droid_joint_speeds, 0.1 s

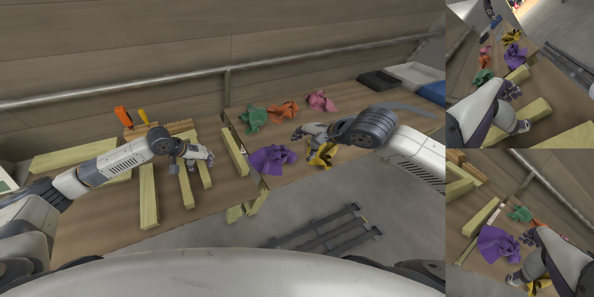R joints 31 74 -32 130 59 -68 35, 465 -291 253, 0 0 -100, 97 25 0, 82, tips 15 -1 125, 21 96 125, 4 95 125, -12 96 122, -27 96 106. L joints 44 46 -61 115 67 -60 -12, 453 90 138, 0 1 -100, -35 94 0, 56, tips 15 -12 124, 21 -82 125, 4 -83 125, -13 -83 121, -28 -84 109. Torso joints 740. Base. Head 0 52. Camera 125 -2 684, 62 0 -79, 0 -100 0

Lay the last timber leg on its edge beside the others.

[-0.03, 0.05, 0.01, 0.03, 0.01, 0.03, 0.02, 0.15, 0.000, 0.000, 0.000, 0.000, 0.000, 0.000, 0.000, 0.000, 0.000, 0.000, 0.000, 0.000, 0.000, 0.000, 0.000, 0.00, 0.01, 0.00, 0.04, -0.02, -0.01, 0.03, 0.42, 0.000, 0.000, 0.000, 0.000, 0.000, 0.000, 0.000, 0.000, 0.000, 0.000, 0.000, 0.000, 0.000, 0.000, 0.000, 0.000, -0.021, 0.026, 0.29, 0.00, 0.00]
